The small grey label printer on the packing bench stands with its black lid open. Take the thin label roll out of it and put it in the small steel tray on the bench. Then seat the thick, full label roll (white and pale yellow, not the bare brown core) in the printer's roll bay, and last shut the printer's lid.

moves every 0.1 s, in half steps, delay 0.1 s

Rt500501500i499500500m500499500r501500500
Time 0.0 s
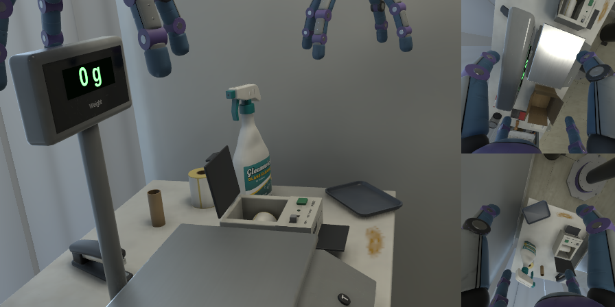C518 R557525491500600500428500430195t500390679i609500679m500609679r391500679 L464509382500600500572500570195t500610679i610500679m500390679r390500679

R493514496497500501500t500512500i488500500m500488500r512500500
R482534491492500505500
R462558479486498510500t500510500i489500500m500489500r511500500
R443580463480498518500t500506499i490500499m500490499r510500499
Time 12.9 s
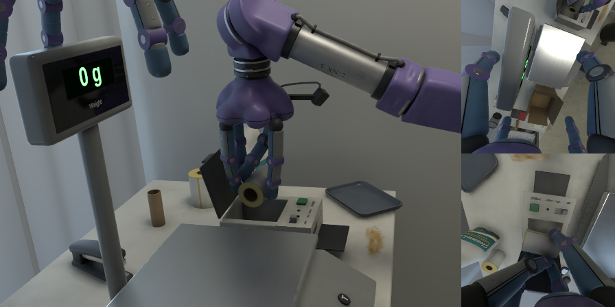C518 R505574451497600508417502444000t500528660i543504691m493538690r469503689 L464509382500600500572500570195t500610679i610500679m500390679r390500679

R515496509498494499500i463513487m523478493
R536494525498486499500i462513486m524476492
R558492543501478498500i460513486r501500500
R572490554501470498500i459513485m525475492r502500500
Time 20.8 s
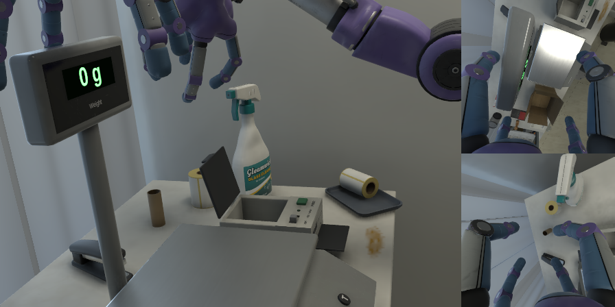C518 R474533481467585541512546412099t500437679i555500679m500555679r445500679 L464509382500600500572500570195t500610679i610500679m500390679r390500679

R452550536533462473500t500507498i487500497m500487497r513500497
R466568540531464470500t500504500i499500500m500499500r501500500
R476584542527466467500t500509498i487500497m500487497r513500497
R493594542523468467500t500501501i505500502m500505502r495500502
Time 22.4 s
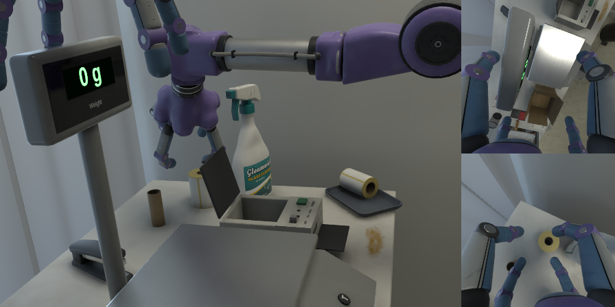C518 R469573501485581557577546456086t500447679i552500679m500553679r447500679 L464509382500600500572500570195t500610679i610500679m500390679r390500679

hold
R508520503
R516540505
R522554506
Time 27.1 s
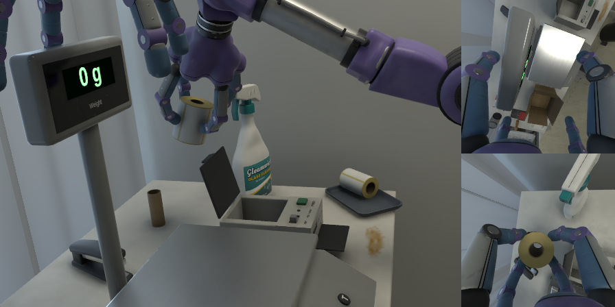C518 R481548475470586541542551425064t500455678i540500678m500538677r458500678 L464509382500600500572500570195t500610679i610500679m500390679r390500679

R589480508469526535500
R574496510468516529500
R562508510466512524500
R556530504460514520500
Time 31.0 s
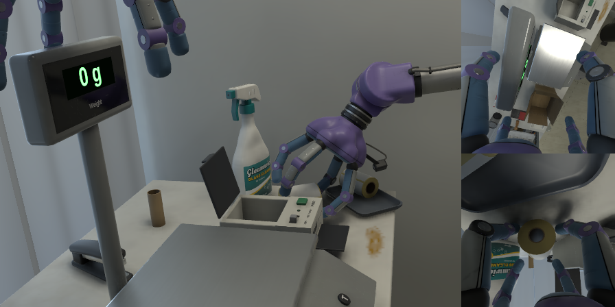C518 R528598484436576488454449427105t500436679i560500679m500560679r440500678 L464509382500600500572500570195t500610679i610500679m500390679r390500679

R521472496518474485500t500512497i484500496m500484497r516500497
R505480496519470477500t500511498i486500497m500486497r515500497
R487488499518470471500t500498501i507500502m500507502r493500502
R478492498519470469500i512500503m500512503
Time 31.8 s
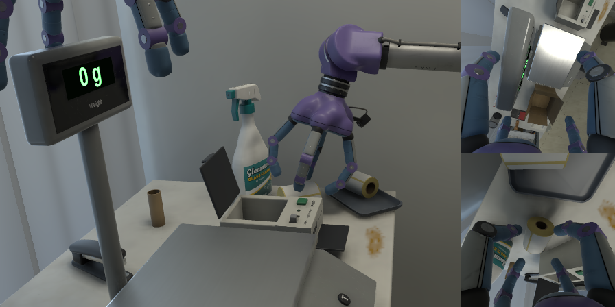C518 R529591485467594490477482404095t500443679i557500679m500557679r443500679 L464509382500600500572500570195t500610679i610500679m500390679r390500679

R480480495518454467500
R481480493516460470500
R484482492513466475500
R488486493509474482500
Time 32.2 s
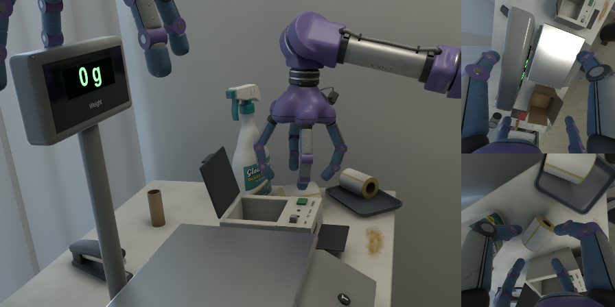C518 R526587484491600496506497400095t500443679i557500679m500557679r442500679 L464509382500600500572500570195t500610679i610500679m500390679r390500679

R491490495505484489500
hold
R498498499501498498500
hold
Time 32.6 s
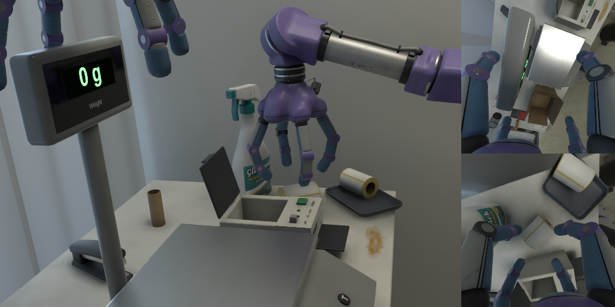C518 R525585483500600499518499402095t500443679i557500679m500557679r442500679 L464509382500600500572500570195t500610679i610500679m500390679r390500679

hold
R507522504500498500500
R512540507500496500500
R510546506500496500500
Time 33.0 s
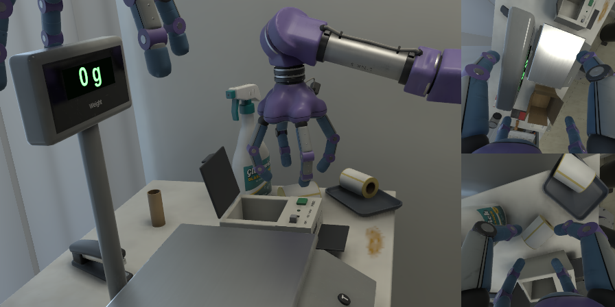C518 R525586484500600500519500402095t500443679i557500679m500557679r442500679 L464509382500600500572500570195t500610679i610500679m500390679r390500679

R503538502
R500534500
R500530500
R500518500
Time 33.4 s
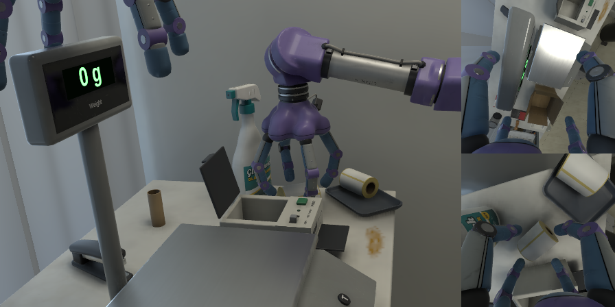C518 R527595485501600500521499402095t500443679i557500679m500557679r442500679 L464509382500600500572500570195t500610679i610500679m500390679r390500679

hold
hold
hold
Rt500505500i495500500m500495500r506500500
hold
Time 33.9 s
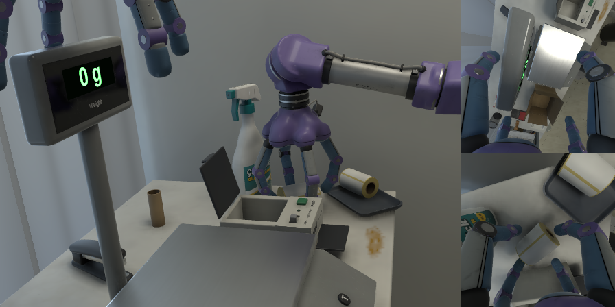C518 R527597485500600500521500402095t500443679i557500679m500557679r442500679 L464509382500600500572500570195t500610679i610500679m500390679r390500679

Rt500505500m500495500
Rt500505500i496500500m500495500r506500500
Rt500505500i496500500m500495500r506500500
Rt500505500i496500500m500495500r506500500
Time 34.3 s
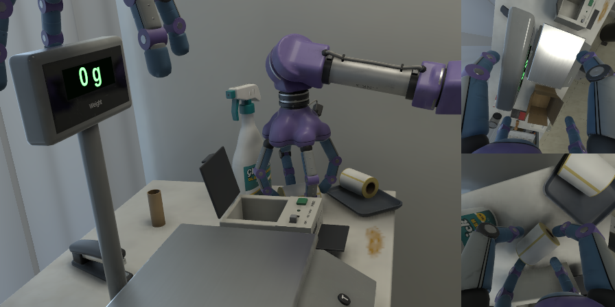C518 R527597485500600500521500402084t500449679i552500679m500552679r449500679 L464509382500600500572500570195t500610679i610500679m500390679r390500679

Rt500505500i496500500m500495500r506500500
Rt500505500i496500500m500495500r506500500
Rt500505500i496500500m500495500r501500499
Rt500505500i501500500m500495500
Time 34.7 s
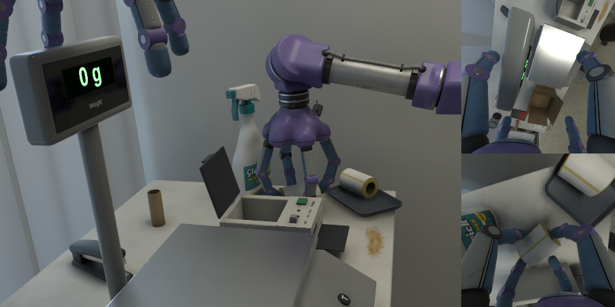C518 R527597485500600500521500402071t500455679i548500679m500546679r454500680 L464509382500600500572500570195t500610679i610500679m500390679r390500679

Rt500504500i501500500m500495500
Rt500504500m500495500
Rt500504500m500495500
Rt500504500m500495500r500499500
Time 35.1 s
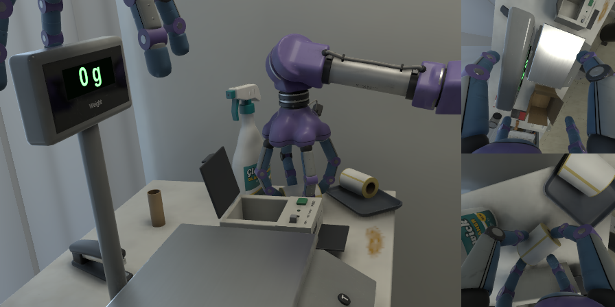C518 R527597485500600500521500402060t500461679i548500679m500540679r454500679 L464509382500600500572500570195t500610679i610500679m500390679r390500679

Rt500504500m500499500
Rt500505500
Rt500502499i496500499m500494498r504500499
Rt500504498i491500498m500488496r508500498
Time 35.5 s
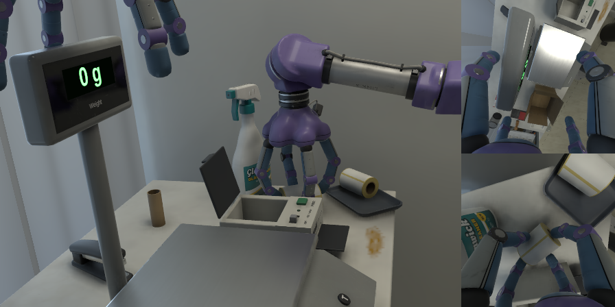C518 R527597485500600500521500402055t500465679i549500679m500539680r454500679 L464509382500600500572500570195t500610679i610500679m500390679r390500679

Rt500506496i487500496m500484493r513500496
Rm500485494r511501497
Ri489501497m500487495
hold
hold
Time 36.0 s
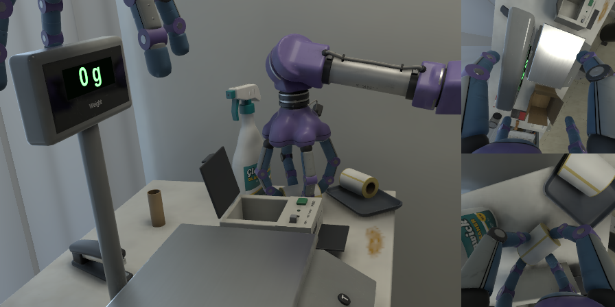C518 R527597484500600500521500402052t500465678i546499678m500537679r455499678 L464509382500600500572500570195t500610679i610500679m500390679r390500679

R499478497500504500500t500506498
R497454493500512500500
R490434486499530502500
R483430478498548503500
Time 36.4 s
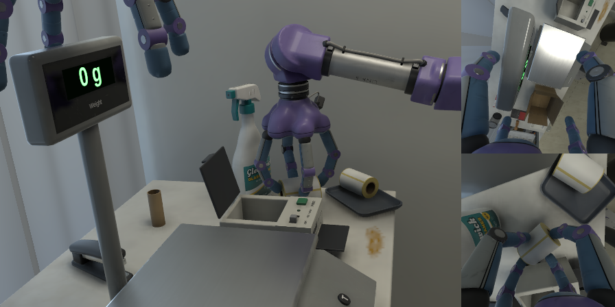C518 R526591484500600500514500401052t500465678i546499679m500537679r455499678 L464509382500600500572500570195t500610679i610500679m500390679r390500679

R480438471498562503500
R481450467498570503500
R478458463496576502500
R478460460495578504500
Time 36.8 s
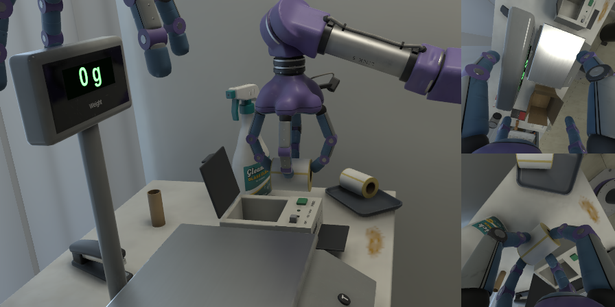C518 R522579477496600500468499405052t500465678i546499679m500537679r455499678 L464509382500600500572500570195t500610679i610500679m500390679r390500679

R478464456497578505500
R480466452497576505500
R479470450496578507500
R478476444495582509500
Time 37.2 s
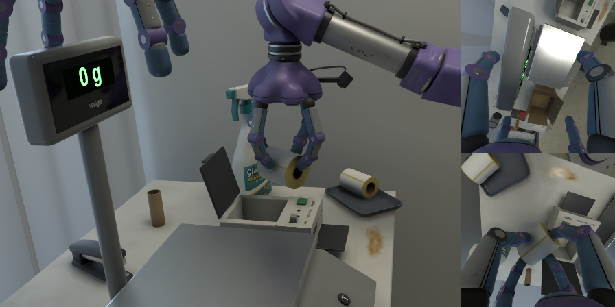C518 R518571468492600501421494439052t500465678i546499679m500537679r455499678 L464509382500600500572500570195t500610679i610500679m500390679r390500679

R477486441496582510500
R475496442495580511500
R474504447493574512500
R477508453493562512500i489502497
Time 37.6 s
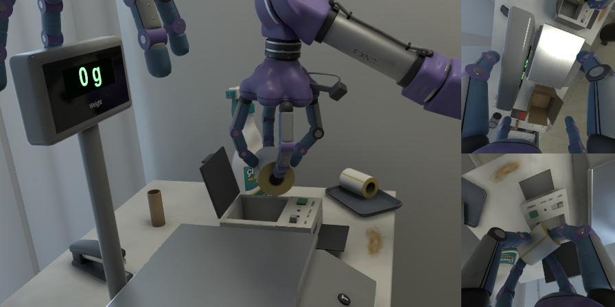C518 R512569455486599504401486495052t500465678i546499679m500537679r455499678 L464509382500600500572500570195t500610679i610500679m500390679r390500679

R481508462494550510500
R486508473495538509500
R490506482497524505500r511502496
hold
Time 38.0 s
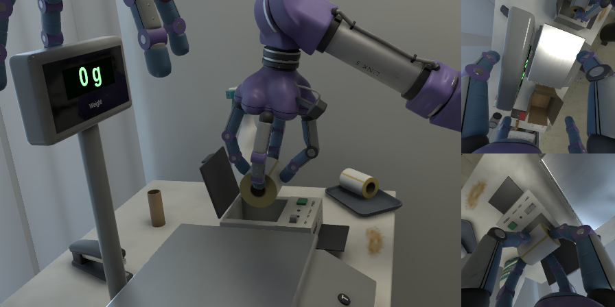C518 R509571448481598506407480529052t500465678i546500679m500537679r455499679 L464509382500600500572500570195t500610679i610500679m500390679r390500679

R498498496499502502500
R500498500
hold
hold
R494518501503500499500
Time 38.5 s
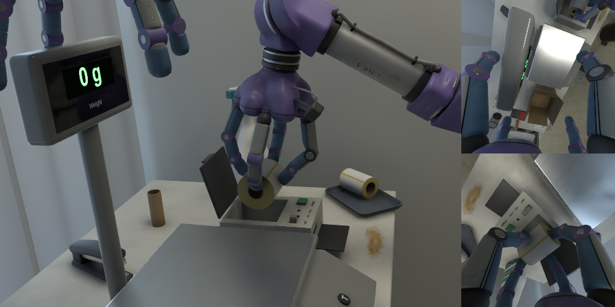C518 R508571447480598506408479532052t500465678i546500679m500537679r456500678 L464509382500600500572500570195t500610679i610500679m500390679r390500679

R489536503506500499500
R490540501506500499500
R496532500
R498528499
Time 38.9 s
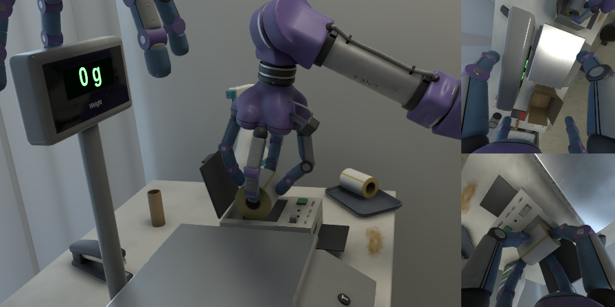C518 R507577448481598509407479531052t500465678i546500679m500537679r456500678 L464509382500600500572500570195t500610679i610500679m500390679r390500679

R500528500
R500526500
R500522500
R500512500
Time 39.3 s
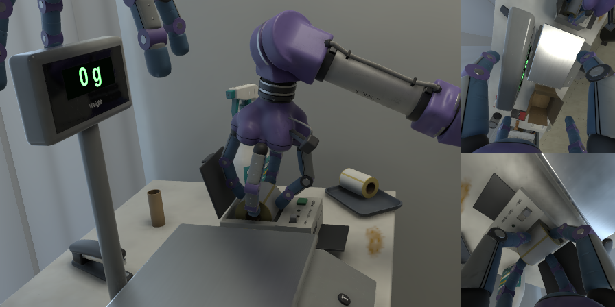C518 R506583448481598509407479531052t500465678i546500679m500537679r456500678 L464509382500600500572500570195t500610679i610500679m500390679r390500679

hold
hold
R500504500t500502499i494501498m500494498r506501498
Rt500499500i500499500m500499500r500499500
Rt500497500i502500500m500502500r498500500
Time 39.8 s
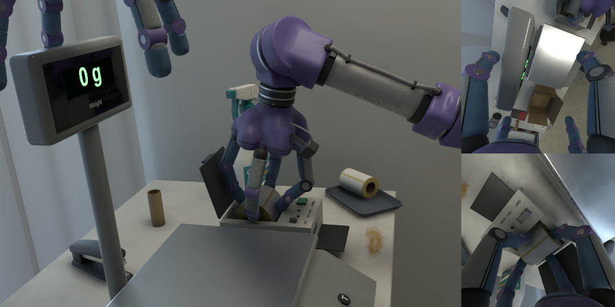C518 R506585448481598509407479531051t500467677i546500679m500538679r455500678 L464509382500600500572500570195t500610679i610500679m500390679r390500679

Rt500495500i504500500m500503499r496500500
Rt500484501i511500500m500513499r490500500
Rt500478502i515499500m500514500r490500500
Rt500475503i515499500r496500500
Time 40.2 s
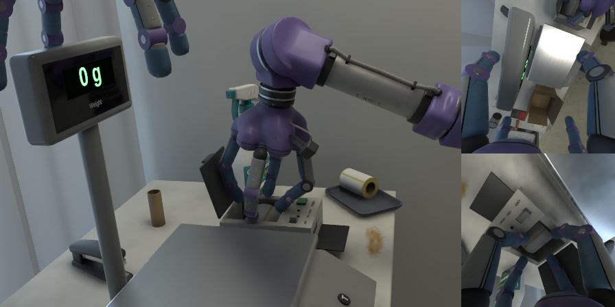C518 R506585448481598509407479531057t500465676i550501679m500542679r451500679 L464509382500600500572500570195t500610679i610500679m500390679r390500679

Rt500474504i503500500m500512501r501500500
Rt500474505i494500500m500513501
Rt500472506i491500500m500515502
Rt500483505i501500500m500510502
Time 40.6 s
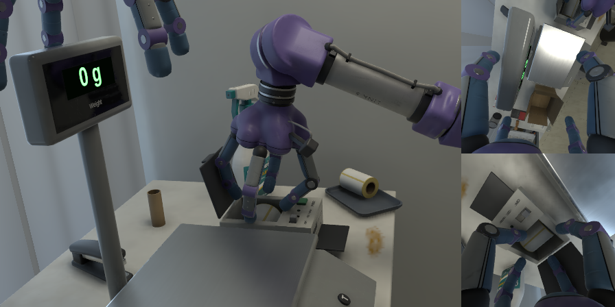C518 R506583448481598509407479531072t500453675i560500679m500545677r447500679 L464509382500600500572500570195t500610679i610500679m500390679r390500679

Rt500497503i499500499m500502500r505500499
R502516501t500503502i495500499m500497499r510500498
Rt500505501i490500498m500494498r511500497
hold
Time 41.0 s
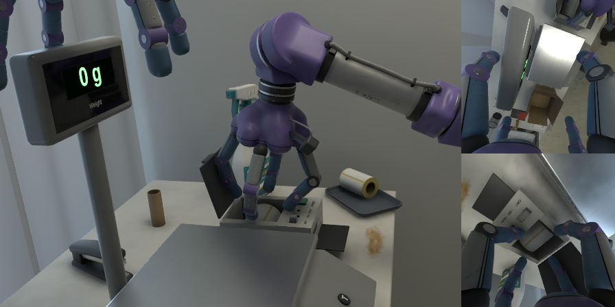C518 R506583448481598509407480531075t500451676i556500678m500546677r451500678 L464509382500600500572500570195t500610679i610500679m500390679r390500679

R500502500502498501500t500504503i493500501m500494502r506500502
R506478499503496502500t500505503i492500502m500494503r506500503
R506462499503486502500t500507503i492500502m500494503r507500503
R506460499504470498500t500511501i489500501m500491501r510500501
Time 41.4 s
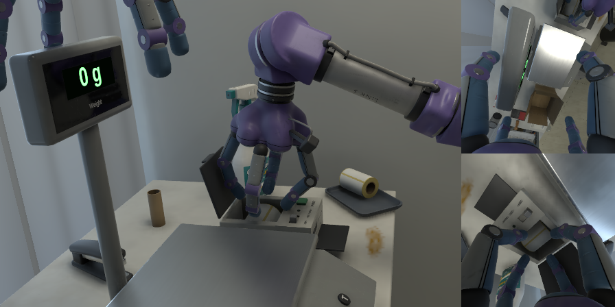C518 R507582448482598509407480530061t500458678i546500678m500539678r460500678 L464509382500600500572500570195t500610679i610500679m500390679r390500679

R500468500503458495500t500507500i488500500m500495500r506500500
R499474502504454493500t500506500i493500500m500495500r505500500
R498476503504454493500i494500500
R496476502504454493500t500503499i497500499m500496499r505500499
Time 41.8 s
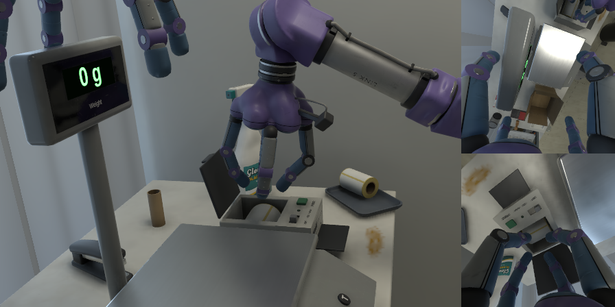C518 R507575448483598507402482503044t500468679i534500679m500532679r468500679 L464509382500600500572500570195t500610679i610500679m500390679r390500679

R496478502504456493500t500501500i497500500m500499500r501500500
R497478501504458493500
R499482502503462495500r499500500
R497486501503470495500
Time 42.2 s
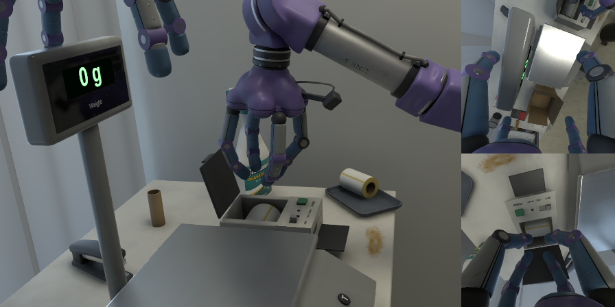C518 R507570448486599505406488469040t500470679i531500679m500529679r471500679 L464509382500600500572500570195t500610679i610500679m500390679r390500679

R499490502502482497500
hold
hold
R500500500500500500500
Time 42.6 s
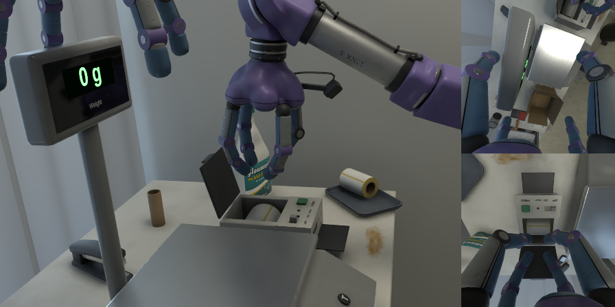C518 R507568448487599504411490455040t500470679i530500679m500530679r470500679 L464509382500600500572500570195t500610679i610500679m500390679r390500679

hold
hold
R488476504501500503500t500506500i494500500m500494500r505500500
R471454508503500507500
R442448518502502508500t500506500i494500500m500494500r506500500
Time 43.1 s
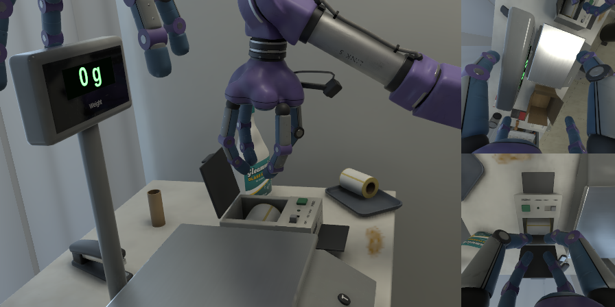C518 R506566448486599504411490455038t500471679i529500679m500529679r471500679 L464509382500600500572500570195t500610679i610500679m500390679r390500679

R418460527503502507500t500506499i494500499m500494499r506500499
R401478535t500502499i498500499m500498499r502500499
R396496535502500504500t500504498i494500497m500494497r506500497
R402512533t500501500i497500500m500498500r503500500
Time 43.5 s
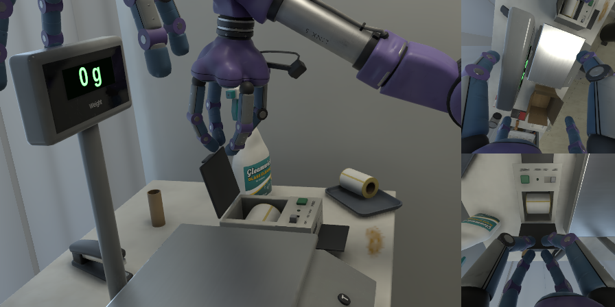C518 R490558454483598506411487456023t500479679i522500679m500522679r478500679 L464509382500600500572500570195t500610679i610500679m500390679r390500679

R419524528501500503500t500502499i496500499m500496499r503500499
R468534511500500500500t500504498i494500497m500494497r506500497
R518534494499500497500t500499501i501500501m500501501r498500501
R550520484500500496500t500501500i498500500m500499500r502500500
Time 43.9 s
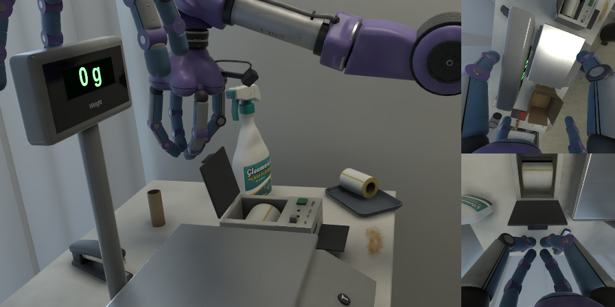C518 R474562459484599504411488456017t500481677i518500677m500518677r482500677 L464509382500600500572500570195t500610679i610500679m500390679r390500679

R562502480499500494500t500503499i495500498m500496498r504500498
R569504477498500492500t500507497i491499495m500490495r510500495
R570514478497500489500t500498501i504499502m500503502r497500502
R564530476496500488500i508499505
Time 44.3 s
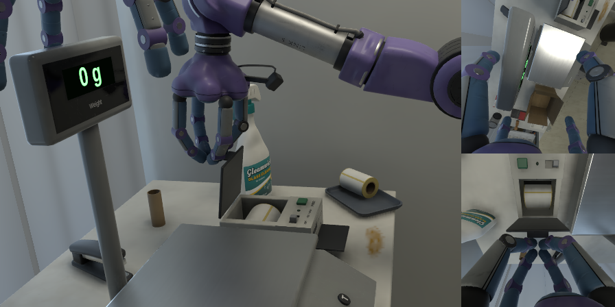C518 R487564455487599504411491456009t500485676i513500675m500513675r486500675 L464509382500600500572500570195t500610679i610500679m500390679r390500679

R558542479496500488500t500495503i509500505
R547550484495500490500i504500501
R538550488495500490500i501500500
R527548491496500491500
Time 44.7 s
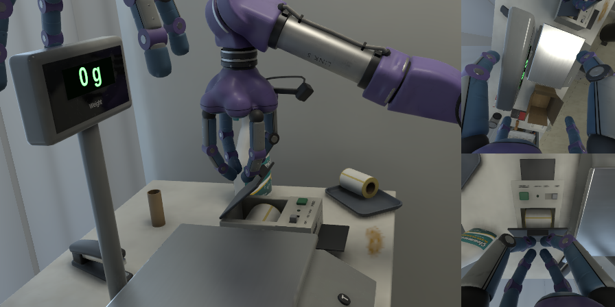C518 R499572450494600502410496456019t500480679i520500679m500519679r481500679 L464509382500600500572500570195t500610679i610500679m500390679r390500679

R519542493498500492500
R515538495
R509532496499500497500
R507526497
